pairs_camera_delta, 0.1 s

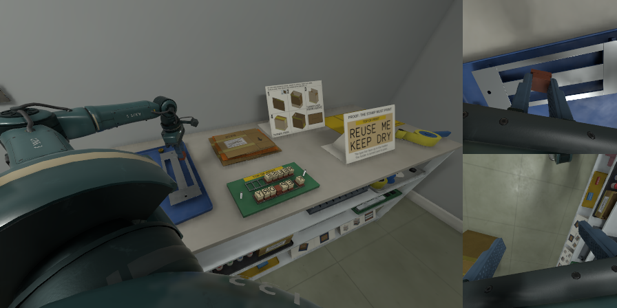R 429 245 43, 0 79 61, -72 -43 55, 110. L -214 -5 665, 5 75 66, 1 66 -75, 24. Base. Head 44 38. Camera 1368, 0 -79 -61

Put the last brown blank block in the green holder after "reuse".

R: position x=+0 y=+0 z=+0 | L: position x=+60 y=+13 z=-14 rotation rx=+1.0 ry=-2.3 rz=-3.7 grip=-13 | base forward=+0 left=+0 turn_left=+0.0 | head pan=-0.1 tilt=+0.0
